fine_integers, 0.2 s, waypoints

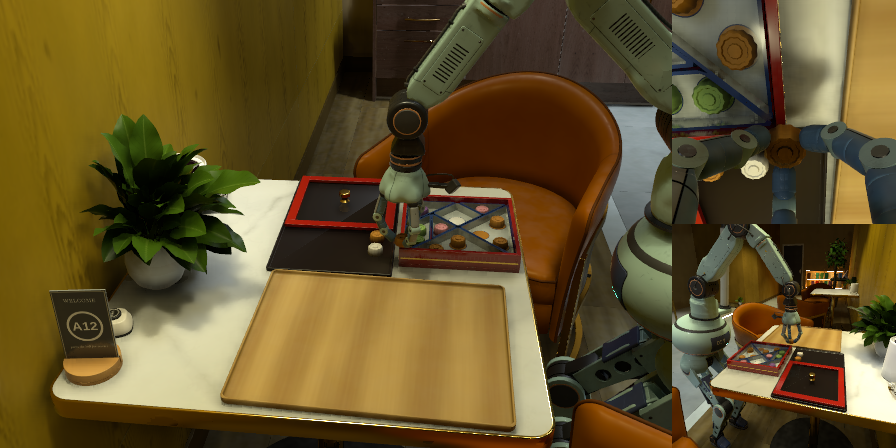R 451 71 823, 1 1 -100, 41 91 1, 25, tips 0 -20 146, 18 11 146, -18 10 146. Base. Camera 216 1231 1538, 26 -82 -50, -96 -29 -2
45129,7149,82343,6558,30661,107,2479,0,-1965,14649,1793,1080,14597,-1777,1044,14647,0,0,0

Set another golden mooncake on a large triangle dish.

41660,5797,82343,4414,31117,29,1033,0,-1424,14451,1167,720,14309,-1049,668,14336,4,4,0
